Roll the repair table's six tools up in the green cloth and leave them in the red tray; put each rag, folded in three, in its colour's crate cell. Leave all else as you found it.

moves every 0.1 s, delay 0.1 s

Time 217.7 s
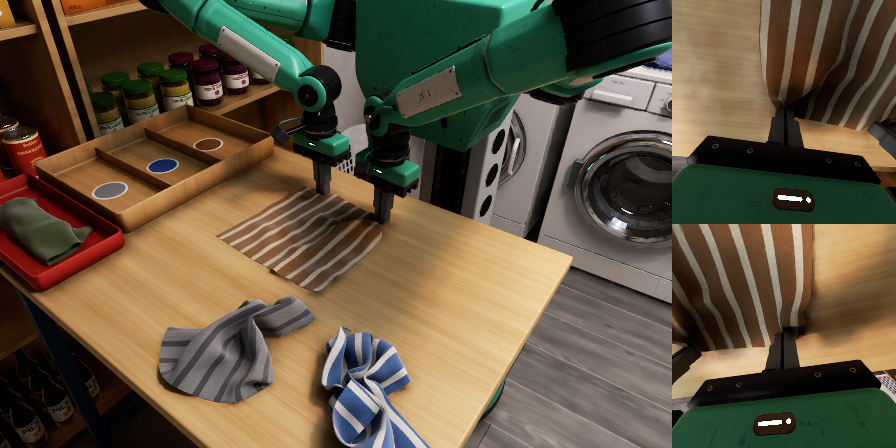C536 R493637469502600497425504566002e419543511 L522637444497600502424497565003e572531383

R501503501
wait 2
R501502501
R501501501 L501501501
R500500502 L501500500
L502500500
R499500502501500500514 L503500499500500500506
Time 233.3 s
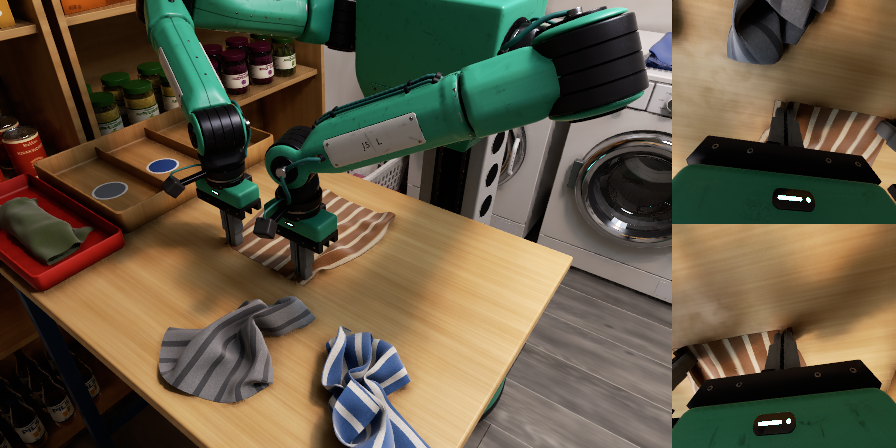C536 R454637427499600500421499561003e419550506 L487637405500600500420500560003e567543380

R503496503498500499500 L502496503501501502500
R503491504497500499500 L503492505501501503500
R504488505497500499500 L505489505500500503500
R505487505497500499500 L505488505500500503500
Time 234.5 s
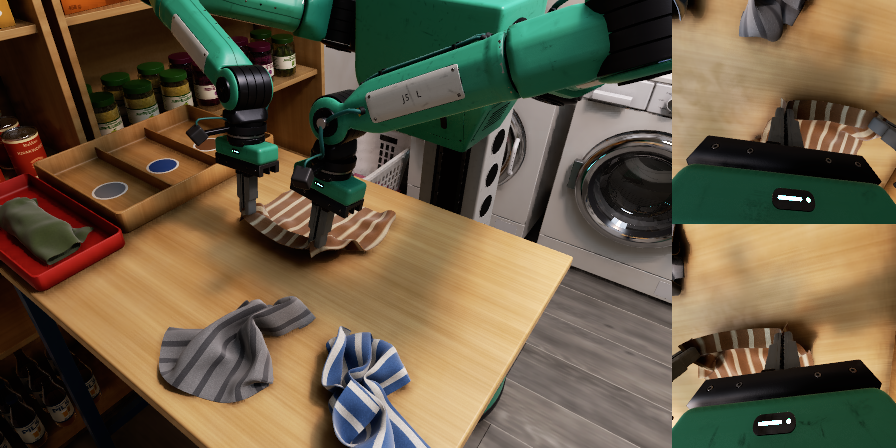C536 R461626436493597479421508561003e415543520 L493626412480597491422490562003e579533380

R510499511492500507500 L509500512491499507500
R510501512491501508500 L509502512491500508500
R510501513491501508500 L509502512491500508500
R510502512491501508500 L510502511491499508500
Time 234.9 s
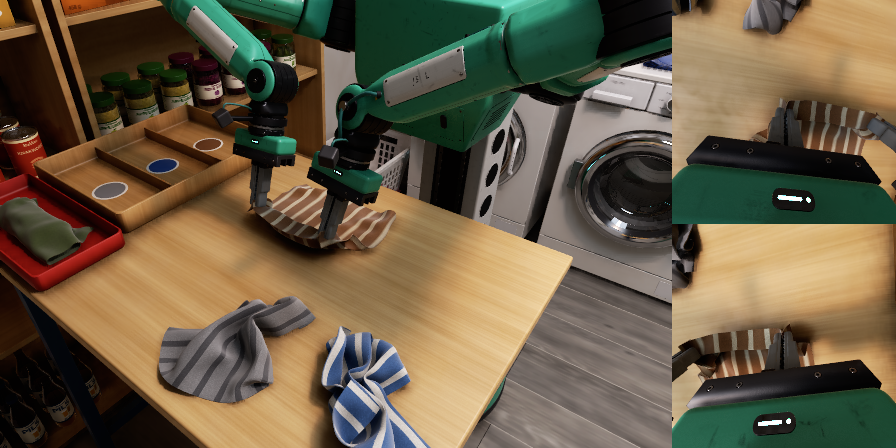C536 R465626441483592466421507560003e416539522 L497626417469592477423489563003e579528382

R509503511492501508500 L509502510491499508500
R509504511492500508500 L509504510492500508500
R509505510491500508500 L509505510492500507500e485506502
R510507509492501507500 L508507510492499507500e480508503
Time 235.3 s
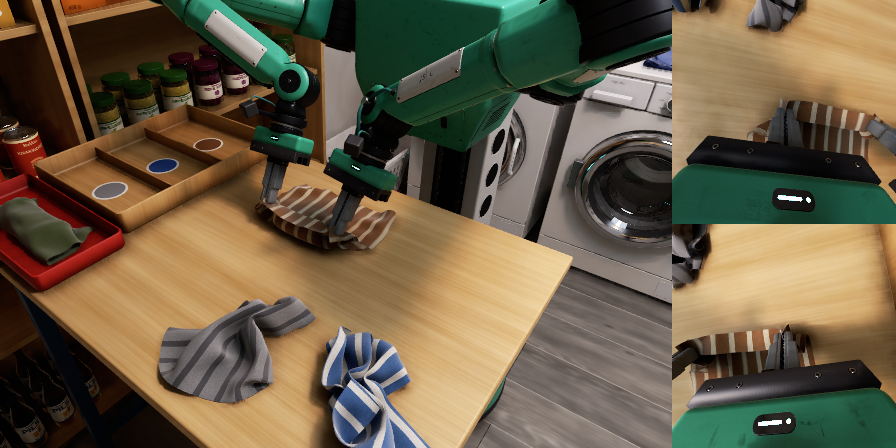C536 R468627446472584454420506560003e416540520 L500628422459584465424489563003e575529383

R509508509492501507500 L506508509492499507500
R506508508493500506500 L506507507493500506500
R505506506495500504500e502508489 L505505505495500505500
R503502504497500503500 L503503503497500503500
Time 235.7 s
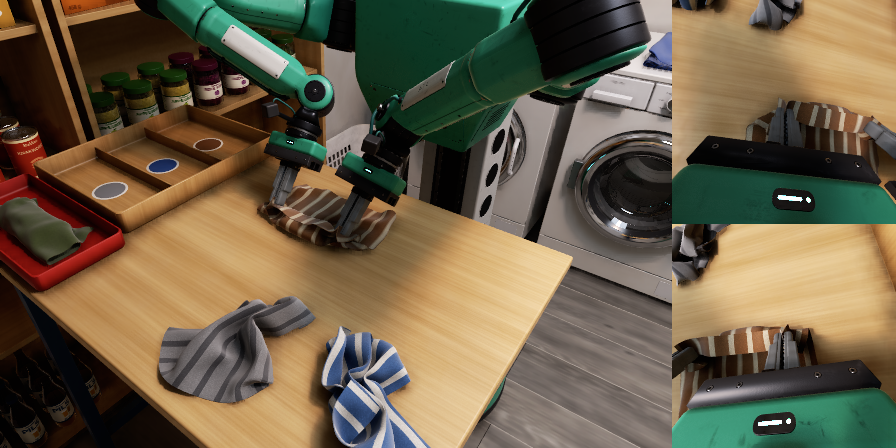C536 R471631449464576445420506560003e417546513 L503631425451576456424488564003e566534384

hold
R501500501
hold
R500499500501500499500 L500499500
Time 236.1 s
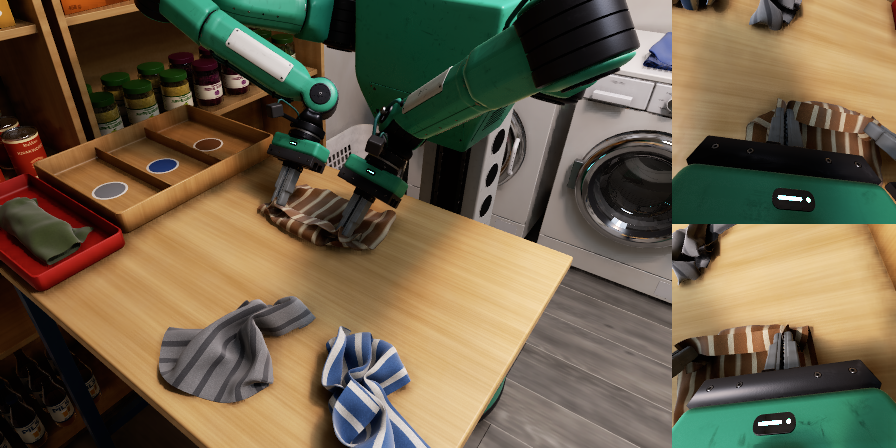C536 R472632450463574444420505560003e417546511 L503631425450574455424488564003e564535384

R497496497503500497500 L498497497503500497500
R494493494505500495500 L496494494506500495500
R493491491508500494500 L493491491507500493500
R492490488509499493500 L491491490508501492500e519483501
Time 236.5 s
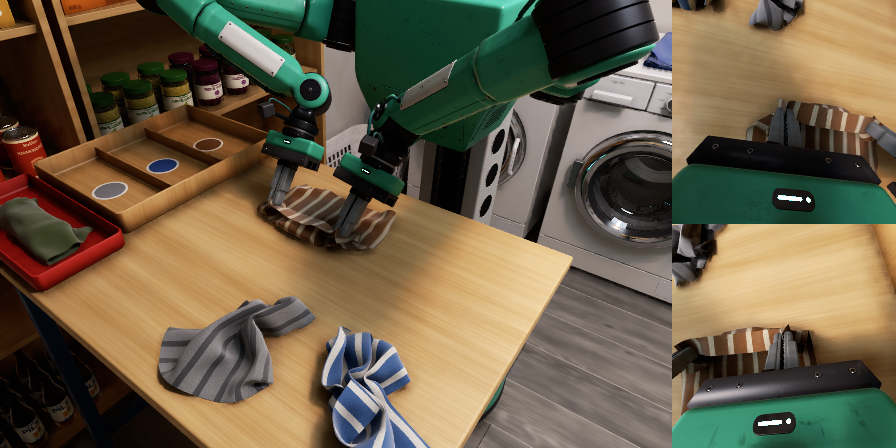C536 R470630448467579449420506560003e417544515 L502630423454579459424489564003e568533383

R490492486509499492500 L490492489510501492500
R489494486509500491500 L491494488510501492500
R489497485510500491500 L490497486510501491500
R488500485510499491500 L488499485509500491500
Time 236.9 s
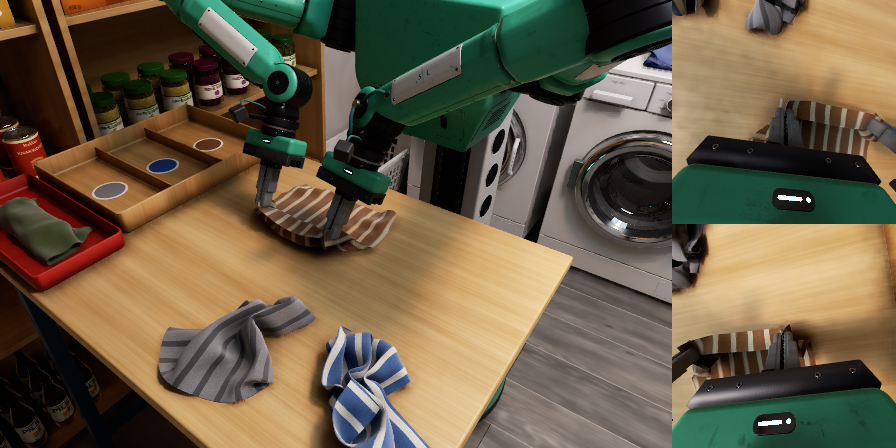C536 R465627441477589461421507561003e416539520 L497627418465589472423489563003e576527384

R487502484510499492500 L487501484509500491500
R487502484510499492500e502504491 L486502485510501490500e496507498
R488502484510499492500e502505489 L487502485509501491500
R489503485509500493500 L489503486508500492500
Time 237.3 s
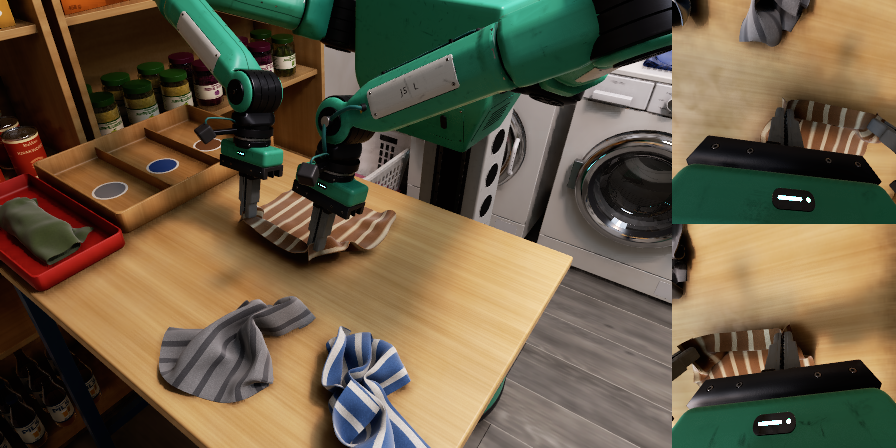C536 R460628434490596476421507560003e417539519 L491628410478597486422491562003e577528383

R490504487508500494500 L490505488507500492500
R491506489508500494500 L491506489507500493500
R491508490508500495500 L492508489506500493500
R492510491507500496500 L493509490505501493500
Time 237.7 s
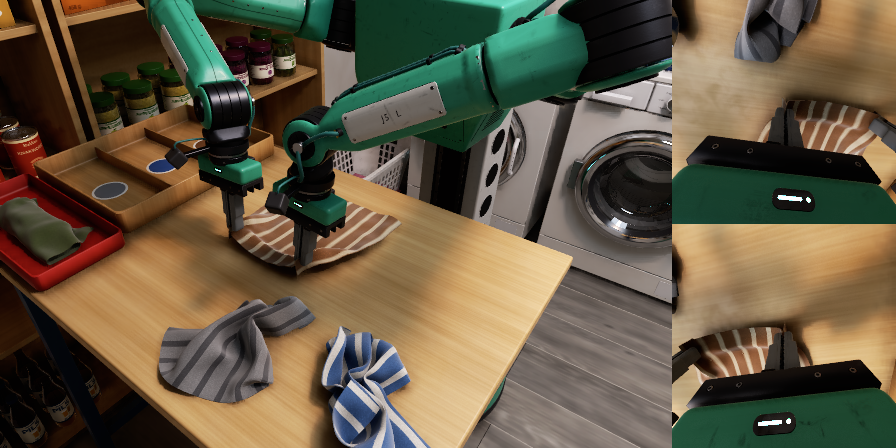C536 R455631428499599489421506561003e417544513 L487631404489599498421493561003e573535381

R494510492506500497500 L494509493503501495500
R495509494504500498500 L495509494502500496500
R497507496502500500500 L496508496
R497507498501500501500 L498507498499500499500
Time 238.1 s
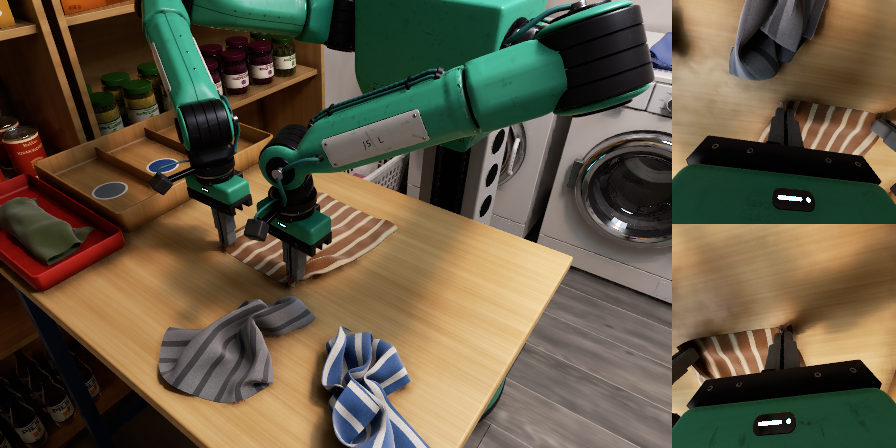C536 R452635424503600497421504562003e418549508 L484635401497600503421496561003e568541380

R499505499 L499506499498500499500
R499504499500500501500 L499505499
hold
hold
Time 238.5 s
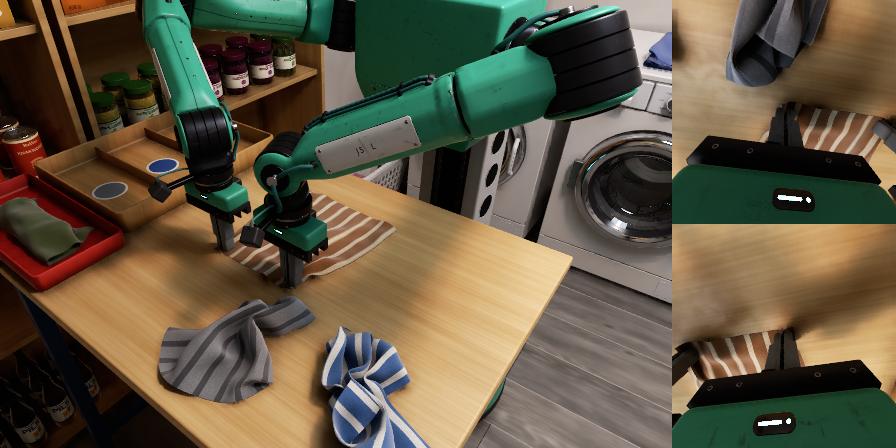C536 R451637423502600498421503562003e419550506 L483637400498600501421498561003e566542381

R499501501501500500506 L502502499500500500506
R498501503501500500514 L503502498500500500514e498500501
R497501504 L504502496
R496502505500500500511 L506502496500500500511
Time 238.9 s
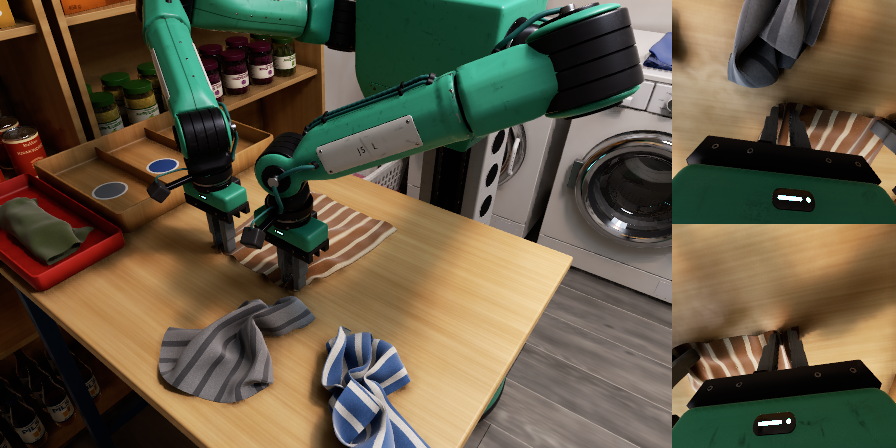C536 R451637424502600499421502562017e419550506 L483637400498600501421498561016e566542381

R495502505 L507503495
R495502505500500500509 L506503495500500500510
R495502505 L506503496
R496502505500500500506 L506503496500500500505
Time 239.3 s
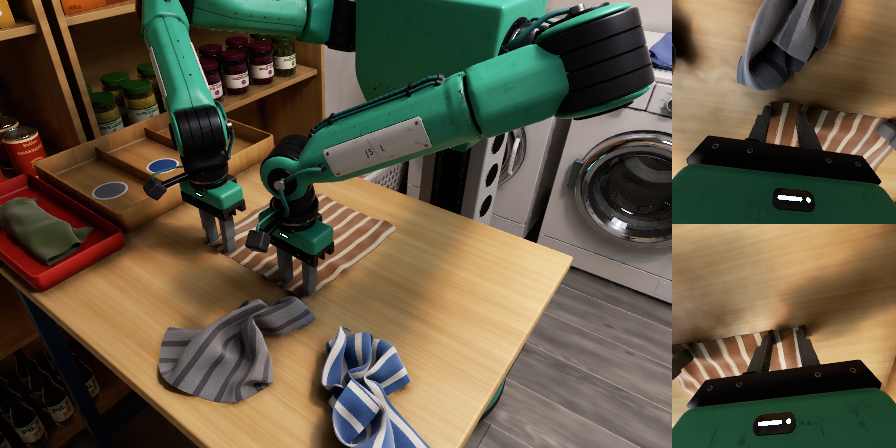C536 R449637425502600499421502562036e418550508 L485637398498600501421498561037e568542380

R497502504 L505503496
R498503504 L504503497
L504503498
L503503499
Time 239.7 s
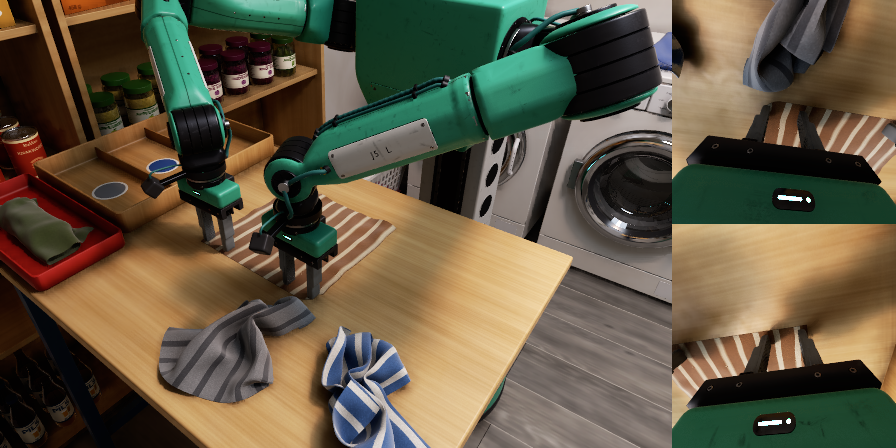C536 R448637426502600498421502561042e417550509 L487637396498600502421497561041e570542379

hold
hold
R499496503e501496500 L503496499499500499500
R499488503501500501500 L503488499
R500482502 L501482500499500499500
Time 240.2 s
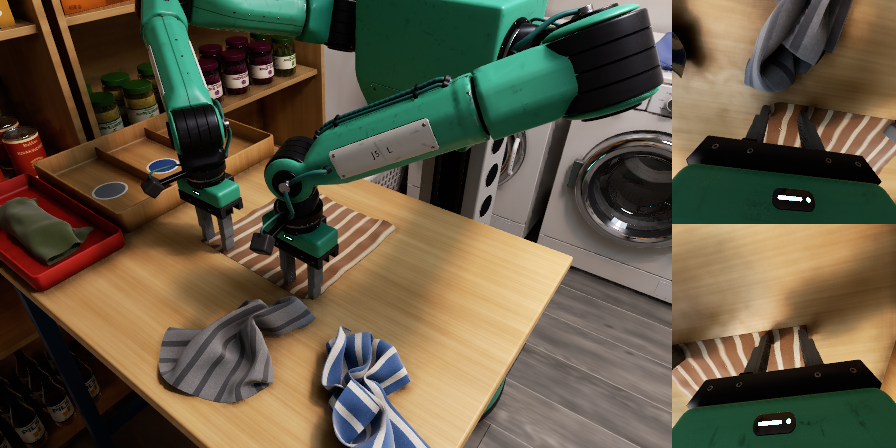C536 R447637426502600499421502562042e417549510 L487637396499600501421498561042e570541379

R502481502 L501480501
R502484501500501500500 L502484502
R501488501501502500500 L502488502500502500500
R501491503500503500500 L503490503500504500500
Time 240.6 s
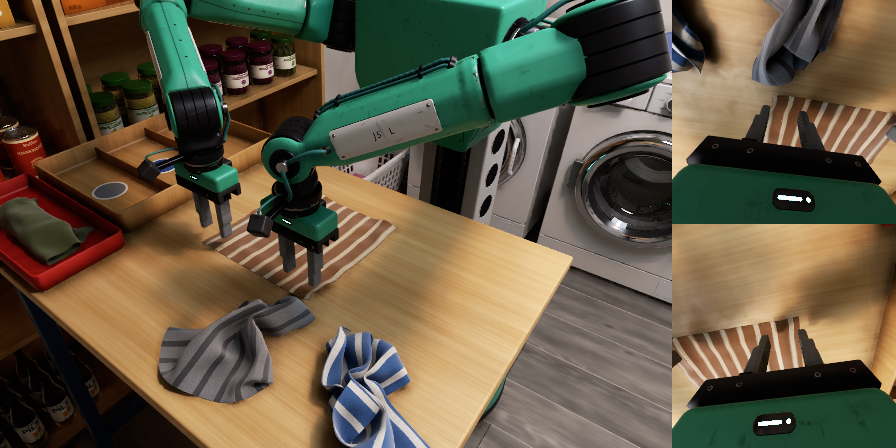C536 R447630427501600499421501562042e418545511 L487629396500600500421500561042e572538380

R502491505500505500500 L504490504500505500500e501495502
R503490507500508500500 L505490505500507500500
R505490508500510500500 L505491507500509500500
R506492509500511500500 L506492507500511500500
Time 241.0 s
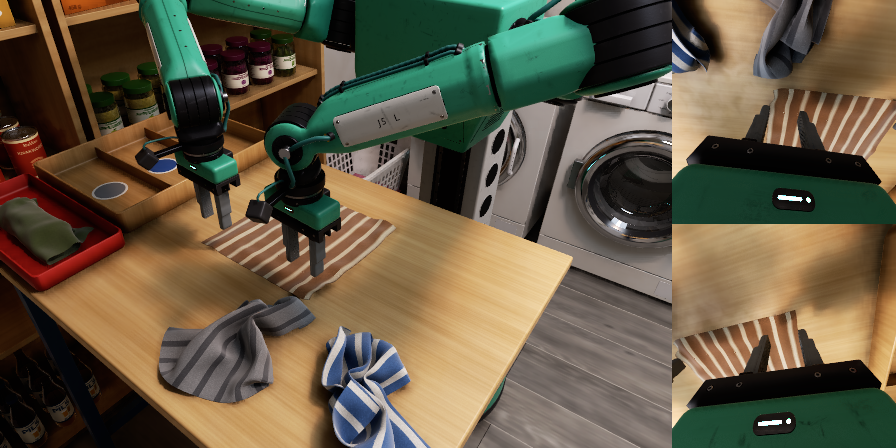C536 R448626429501600500427501568042e418543513 L489625397500600500426500568042e574535381

R505492509500512500500 L507492508500513500500
R505491510500514500500e502490504 L508492509500514500500
R506491511501515500504 L509492510500515500504
R507492512500516500500 L510492511500516500500
